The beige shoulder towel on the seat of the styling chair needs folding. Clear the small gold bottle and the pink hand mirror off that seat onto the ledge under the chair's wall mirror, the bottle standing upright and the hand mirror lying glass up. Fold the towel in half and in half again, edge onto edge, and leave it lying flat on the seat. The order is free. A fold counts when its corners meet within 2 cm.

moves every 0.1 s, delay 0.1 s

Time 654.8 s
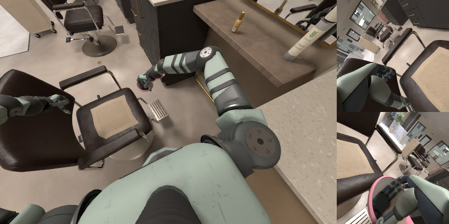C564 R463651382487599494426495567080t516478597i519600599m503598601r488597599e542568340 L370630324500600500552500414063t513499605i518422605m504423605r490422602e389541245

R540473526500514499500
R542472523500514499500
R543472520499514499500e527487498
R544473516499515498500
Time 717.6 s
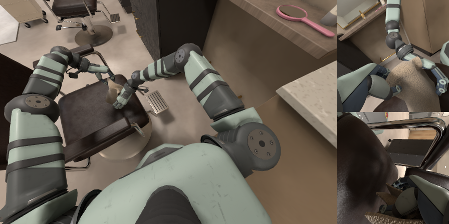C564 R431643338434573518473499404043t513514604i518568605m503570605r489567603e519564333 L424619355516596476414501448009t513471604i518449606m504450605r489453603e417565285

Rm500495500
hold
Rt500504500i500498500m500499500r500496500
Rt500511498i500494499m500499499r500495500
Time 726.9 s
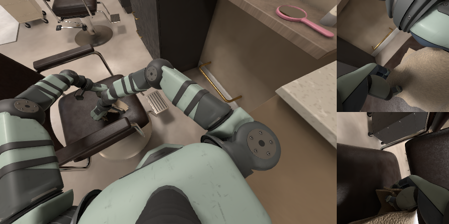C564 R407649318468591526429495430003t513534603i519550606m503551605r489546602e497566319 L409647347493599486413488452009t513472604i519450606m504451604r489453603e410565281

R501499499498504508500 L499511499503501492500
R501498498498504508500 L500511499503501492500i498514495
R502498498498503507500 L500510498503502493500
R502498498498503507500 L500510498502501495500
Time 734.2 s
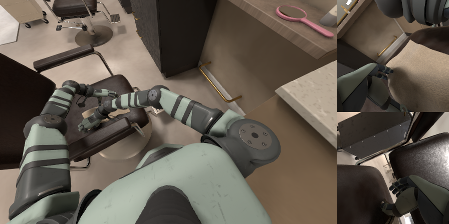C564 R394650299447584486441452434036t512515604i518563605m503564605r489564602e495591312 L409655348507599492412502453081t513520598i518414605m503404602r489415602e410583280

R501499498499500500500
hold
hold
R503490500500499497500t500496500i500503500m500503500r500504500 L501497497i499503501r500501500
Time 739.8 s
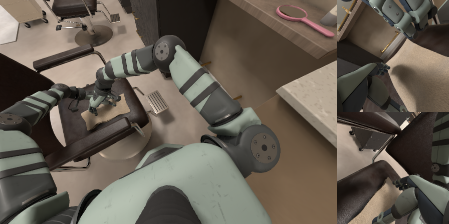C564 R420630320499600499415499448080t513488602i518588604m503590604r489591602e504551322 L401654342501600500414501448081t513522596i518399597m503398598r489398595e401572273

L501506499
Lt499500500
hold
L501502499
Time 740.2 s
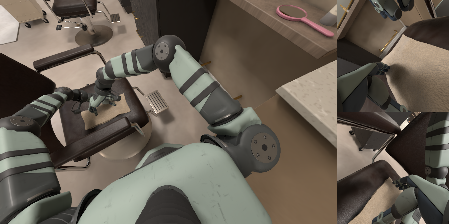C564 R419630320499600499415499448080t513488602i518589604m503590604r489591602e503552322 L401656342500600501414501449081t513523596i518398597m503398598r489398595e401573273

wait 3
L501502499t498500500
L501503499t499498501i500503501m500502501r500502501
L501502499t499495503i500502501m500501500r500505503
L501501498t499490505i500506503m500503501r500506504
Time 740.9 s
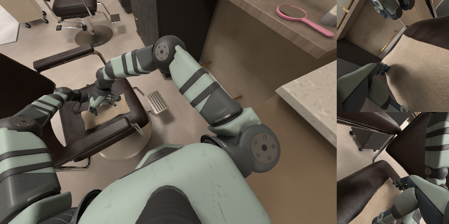C564 R419630320499600500415499448080t513488602i518589604m503590604r489591602e503552322 L401656343500600501414501449081t514523596i518399597m504399598r489401597e401574274

L501500498t500483507i499510505m500505502
L501499498t500480507i499511505m500506502
L501499498t500482506i500509504
L501500498t500485504i500507502m500503501r500501501
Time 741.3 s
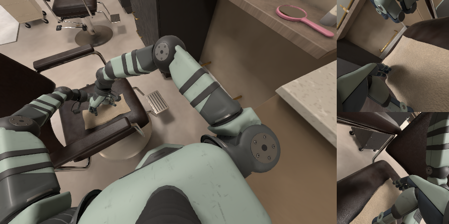C564 R419630320499600500415499448080t513488602i518589604m503590604r489591602e503552322 L400655343500600501414500448081t513510602i517408601m504405600r489404599e401572274

L502500499t500487503i500506502m500503501r500502501
Lt500488503i500505502
L502501499t500489502i500505502m500503502r500503501
L502501498t500489502i500505502m500503502r500503502
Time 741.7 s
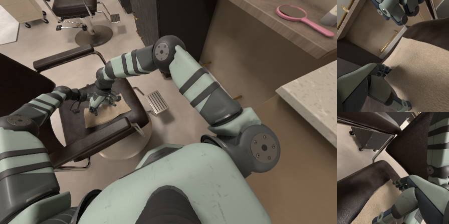C564 R419630320499600499415499448080t513488602i518589604m503590604r489591602e503552322 L400654343500600501414500448080t513503604i517413603m504408602r489407600e401572274

L502501498t500486502i500509504m500508504r500504502
Lt500486503i500510504m500508504r500507501
Lt501487502
Lt501486501i500510502m500509501r500507500
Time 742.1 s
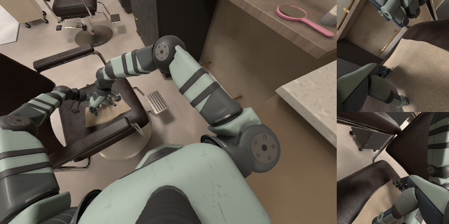C564 R419630320499600500415499448080t513488602i518589604m503590604r489591602e503552322 L400654343500600501414500448065t512495606i517419607m504415606r489414602e400571274

Lt501485500i500512501m500509500r500507500
Lt501487499i500510500r500507500
Lt501490499i500508500r500506500
Lt501491498i500506499m500503500r500505500
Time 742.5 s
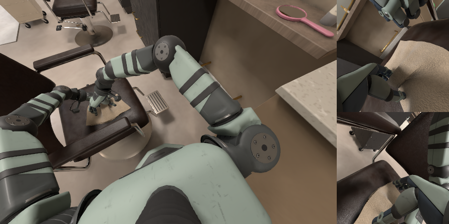C564 R419630320499600500415499448080t513488602i518589604m503590604r489591602e503552322 L400654343500600501414501448045t512484606i517428607m504424606r490422602e400571273

Lt501486496i500516497m500511499r500506500
Lt502484494i500517496m500514498r500508500
Lt502484494i500516496m500514498r500509500
Lt502488496i500512498m500510499r500510500
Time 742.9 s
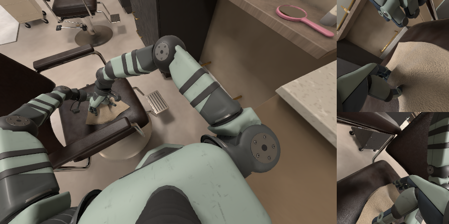C564 R419630320499600499415499448080t513488602i518589604m503590604r489591602e503552322 L401654343501600501414501449018t513470601i517442604m504438604r490430602e401572273

Lm500507500r500511500
Lt501493498i500509499m500505500r500511500
Lt501492497i500509498m500505499r500510500
Lt501491497i500510498r500507500
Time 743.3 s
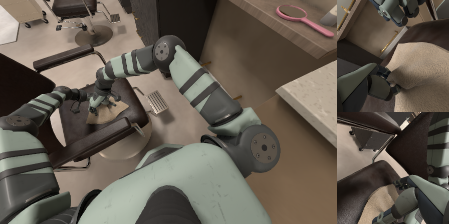C564 R419630320499600499415499448080t513488602i518589604m503590604r489591602e503552322 L401654343501600501414501449009t514467601i517446604m504445604r490445602e400572273

Lt501491497m500504499r500505500
Lt501491497m500504499
Lt501490496i500510497m500504499r500503500
L500497498t501489496i500511497m500504499
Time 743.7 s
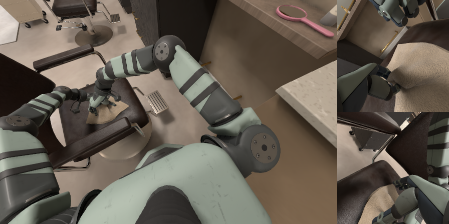C564 R419630320499600499415499448080t513488602i518589604m503590604r489591602e503552322 L401654343501600501414501449007t514466601i518447605m504447604r490449602e400572273

L500490498m500504499r500502500
L501488499m500504499
Lt501489496i499511497m500504500r500502500
L501497499
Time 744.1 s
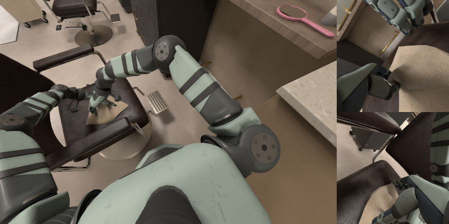C564 R419630320499600499415499448080t513488602i518589604m503590604r489591602e503551322 L401651342501600501414501448004t514465601i518448605m504450604r490451602e400568273

Li499512496r500502500
Lt501487495m500504499r500502500
Li499512496
R500502500500504500500t500503501i500497501m501498501r500497500 L500499500i499513496
R498506501500511502500t500507502i500493501m501494501r500493500 L499499502m500504498r500501500
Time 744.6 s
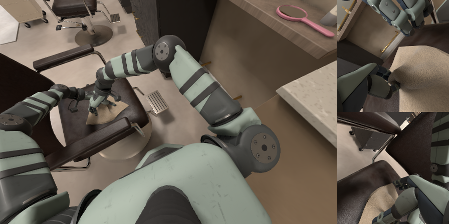C564 R419630320499600499413499450080t513488603i518588605m503590605r489590602e504551322 L400651342500600501414501448003t513465602i517448605m504451604r490453602e400568273

R497510502499516503500t500510502i500490501m500491501r500491500 L499499504t502486494m500505498r500501500
R498511502499517503500t500511501i500491499m500489500r500490500 L498498504i499514495r500502500
R497510502500517503500t499511501i500494499m500489500r500490500 L498498504
R496510501500517504500t499506500i500495499m500494500r500494500 L498498504
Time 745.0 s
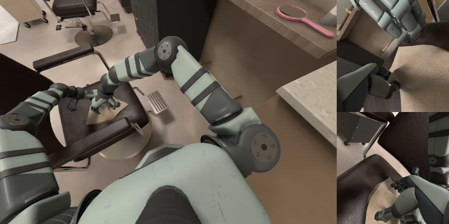C564 R417635321495600499404495472063t513501605i518575605m503578605r490578602e505553324 L399650344501600501414501448003t513465602i517449606m503451604r490455602e401571274

R497510502500517504500t500504500i500497500m500495500r500494500e502512505 L498499504
R497510502499517503500t500503500i500497500m500496500 L498499504
R497510502499518503500t500501500i500499500m500499500 L498498504t502485494
R496510501500518503500t500507500i500496500m500498500 L498498504
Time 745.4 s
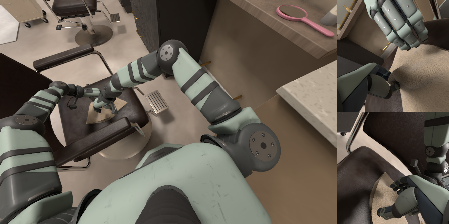C564 R415640322490599500401490499055t513505605i518572605m504573605r490572602e506557325 L398650346501600501414501448003t513465602i516449606m503451604r490456602e403575275

R497507500500513503500t500502500i500499500m500499500 L499498503
R499504500t500503500i500498500m500498500 L500499501
Rt500499500i500501500m500499500 Lm500505498
R501499500500500500500
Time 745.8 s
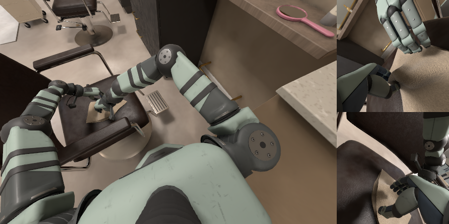C564 R414642322488599501401488510051t513508605i517571605m504571605r490572602e505559325 L397650348501600501414501448003t513465602i516448606m503451605r490456602e404577276

hold
Ri500501500
hold
L502499498
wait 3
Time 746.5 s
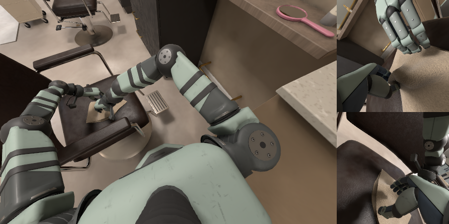C564 R414642322488599501401488510051t513508605i518571605m504571605r490572602e505559325 L397650347501600501414501448003t513465602i516448606m503451605r490456602e404577276

R501512499
R501523499
R501525499
R501520500
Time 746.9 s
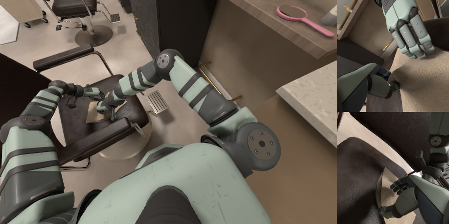C564 R414650322488599501401488510051t513508605i518571605m504571605r490572602e503564324 L397650347501600501414501448003t513465602i516448606m503451605r490456602e404577276

R502515500
R502511500
R501505499
Rm500501500
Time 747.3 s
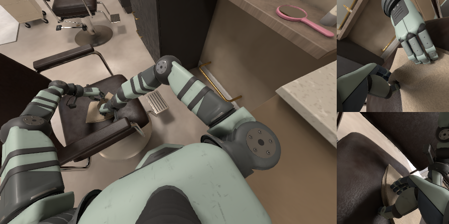C564 R414653323487599501401487510052t513507605i518571605m504571605r490572602e502568324 L397650348500600501414501448003t513465602i516448606m503451605r490456602e404577276

hold
L501499499
R502504499
Rt500501500i500499500m500498500r500498500
R500504499i500499500m500499500r500496500
R499503500t500506500i500497500m500498500r500495500
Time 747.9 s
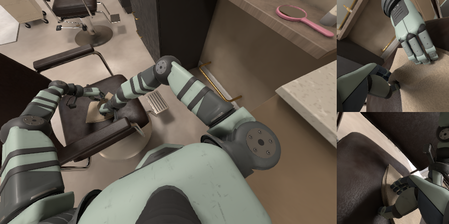C564 R414653322488599501401488510052t513506605i517571605m503571605r490570602e502568324 L397650348501600501414501448003t513465602i516448606m503451605r490456602e404577276

R498503500t501514499i500493500m500497500r500496500
R497503500t501515499m500497500r500497500
R497503499t501520497i500489499m500494499r500496500
R497502499t501520496i500487498m500492499r500494500
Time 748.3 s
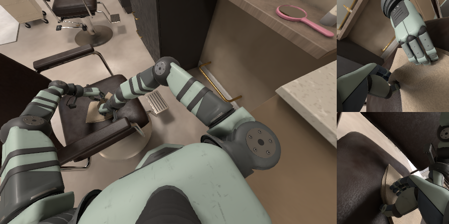C564 R413654323488599501401488510036t513517604i517566605m504567605r490566602e501568323 L397650348501600501414501448003t513465602i516448606m503451605r490456602e404577276

R497501500t501516496i500487498m500492499r500493500
R498501500t501512497i500489498m500492500r500493500
R498501499t501508498i500490498m500493500r500493500
R498501499t500507498i500491498m500494500r500494500
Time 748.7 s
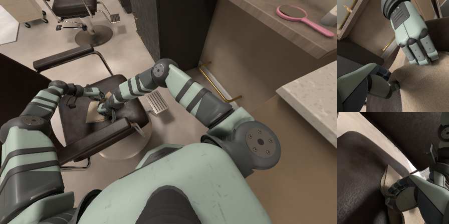C564 R411654323487599501401487510009t514534601i518555604m503557604r490558602e500569322 L397650347501600501414501448003t513465602i516448606m503451605r490456602e404577276

R498501499t500507497i499491498m500495499r500494500
R498501500t501508497i499492498m500495499r500495500
Rt501508497i499492498r500495500
Rt501509497m500496500
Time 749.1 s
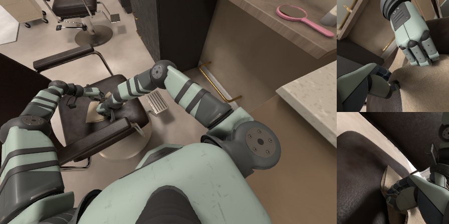C564 R409654323487599501401487510003t513535601i517550604m503551603r489553602e499570321 L397650348501600501414501448003t513465602i516448606m503451605r490456602e404577276

Ri500492498r500496500
Rt502510496m500496499
Rt502511496i500491497r500495499
Rt501512496m500496499
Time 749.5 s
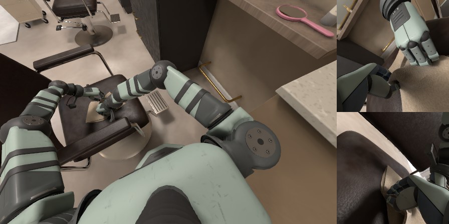C564 R409654323487599501401487510002t513535601i518549604m503550604r489551603e499570321 L397650348501600501414501448003t513465602i516448606m503451605r490456602e404577276

hold
Ri499490497
Rt502513495m501495499r501496499
hold
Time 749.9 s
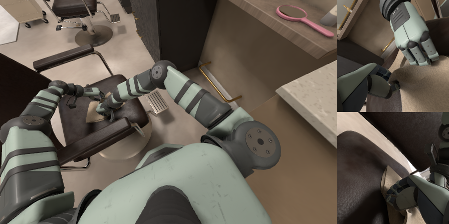C564 R409654323487599501401487510001t513535602i517549605m503549604r489549603e499570321 L397650348501600501414501448003t513465602i516448606m503451605r490456602e404577276

Rt502514494i500489496r500496499
R502498499m500495498r500496499
R502493499
R501488499
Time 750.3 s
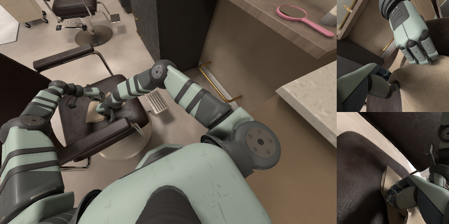C564 R410652323488599501401487510000t513536602i518549605m504548605r489546602e500568321 L397650347501600501414501448003t513465602i516448606m503451605r490456602e404577276

R501484499i499489496r500497500
R501486499
Rt502514494
Ri500489496m500495498
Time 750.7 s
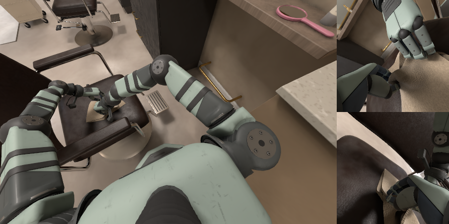C564 R410648323488599501401488510000t513536602i517548605m504547604r489544603e500565322 L397650347501600501414501448003t513465602i516448606m503451605r490456602e404577276

Rt502515494
hold
Ri499488495r501499500
Rr501498500
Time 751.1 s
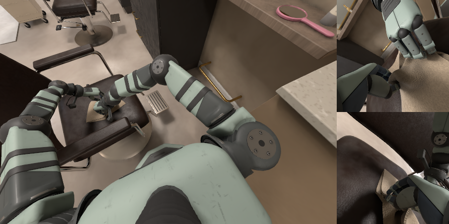C564 R410648323488599501401488510000t513536603i518549605m503547605r489544603e500565322 L397650347501600501414501448003t513465602i516448606m503451605r490456602e404577276

Rt502515493m500495498
hold
hold
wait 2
R502490500500495499500i499487495 L502492498
